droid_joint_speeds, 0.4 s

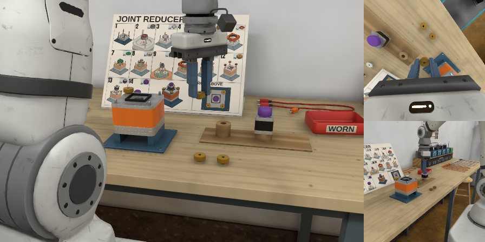R joints 13 10 115 0 55 -62, 479 -96 135, -1 0 -100, -75 66 0, 23. Torso joints 405. Base. Camera -222 -220 334, 91 21 -35, 22 -97 -1

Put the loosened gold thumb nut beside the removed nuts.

[0.07, 0.04, 0.10, 0.01, -0.14, 0.64, 0.84, 0.000, 0.000, 0.000, 0.000]
